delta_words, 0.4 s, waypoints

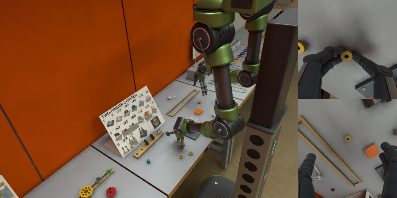R 290 947 1488, 0 100 0, 35 0 -94, 126, tips 0 -75 145, 12 74 146, -12 74 146. L 89 1066 1040, 0 100 1, -9 -1 100, 17, tips 0 18 145, 12 -16 146, -12 -17 146. Base. Camera 1883, -6 56 83, 99 10 0

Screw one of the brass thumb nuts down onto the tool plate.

Rt500500500i500501500m500500500 L right 4 up 17 away 8 tipaway 0 close 15t500494498i500505498m500504498 B500500500
